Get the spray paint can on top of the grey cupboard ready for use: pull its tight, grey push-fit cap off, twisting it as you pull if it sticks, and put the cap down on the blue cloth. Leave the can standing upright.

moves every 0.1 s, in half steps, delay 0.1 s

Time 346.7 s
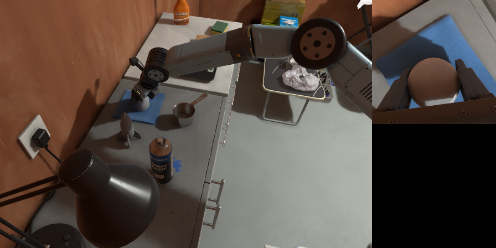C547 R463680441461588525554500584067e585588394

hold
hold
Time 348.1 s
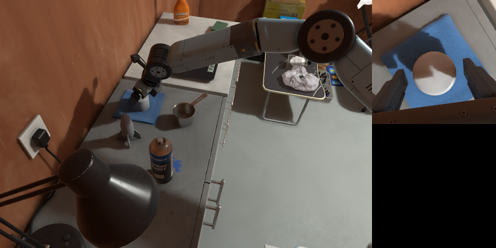C547 R467671438461589526554500584090e589579393

R546398469
R544402470
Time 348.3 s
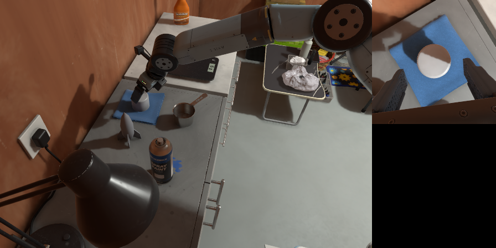C547 R472661435461588526554500584090e595569391

R540410473
R530428478e536444480
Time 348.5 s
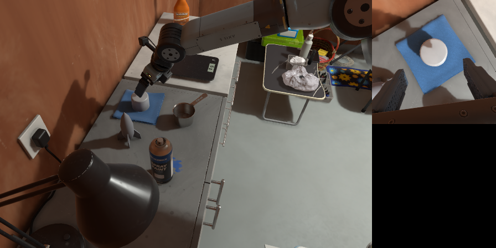C547 R476652432461588526554500584090e600562389

R522450484
R511472491
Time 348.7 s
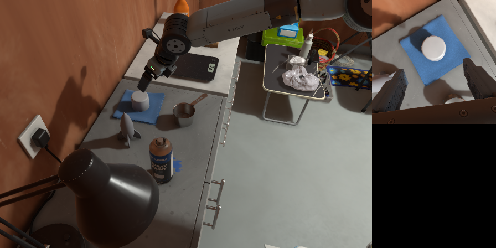C547 R479646430461588526554500584090e603557387

R507486498
R501494498
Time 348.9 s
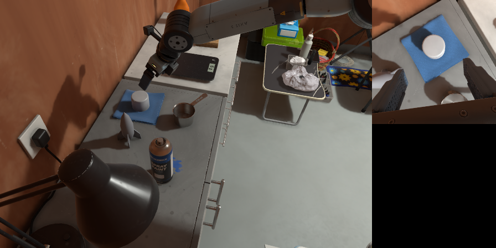C547 R480645430461589525554500584090e604556387

hold
hold
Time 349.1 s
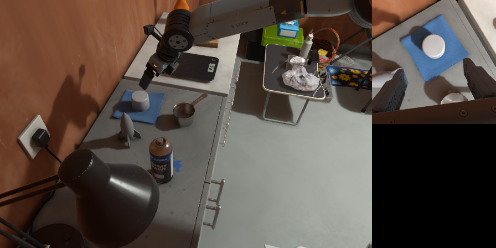C547 R480645430461589525554500584090e603556387

hold
hold
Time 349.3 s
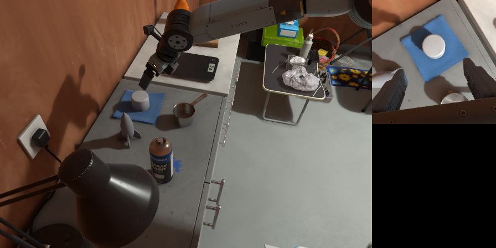C547 R480645430461589525554500584090e603556387

hold
hold
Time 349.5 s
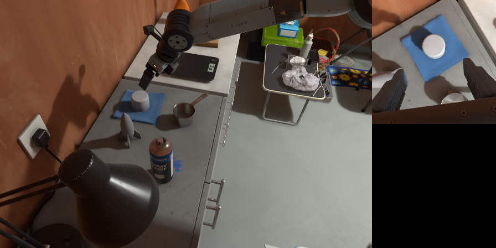C547 R480645430461589525554500584090e603556387

hold
hold
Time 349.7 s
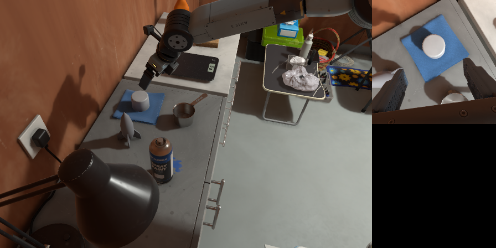C547 R480645430461589525554500584090e603556387

hold
hold
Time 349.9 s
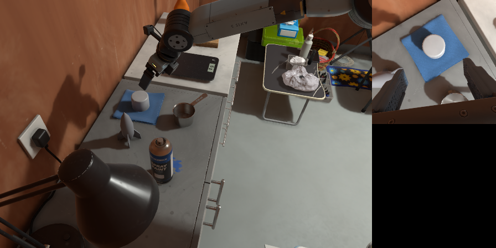C547 R480645430461589525554500584090e603556387

done
